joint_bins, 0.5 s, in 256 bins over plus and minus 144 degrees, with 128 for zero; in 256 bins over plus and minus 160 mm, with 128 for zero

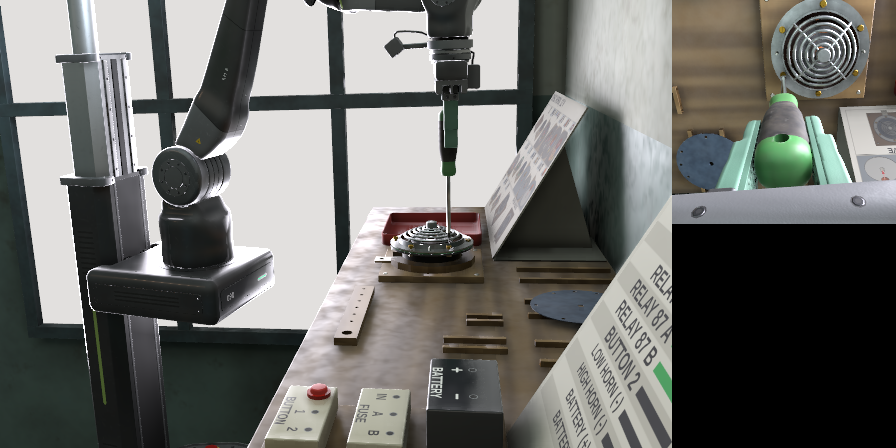R joints 3 33 61 0 86 161, 608 -94 230, 0 0 -100, -28 96 0, 31. Torso joints 424. Base. Camera 893 -1253 378, -38 90 -23, 92 38 -4

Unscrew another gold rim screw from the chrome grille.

128 128 129 128 127 100 50 128 128 128 128
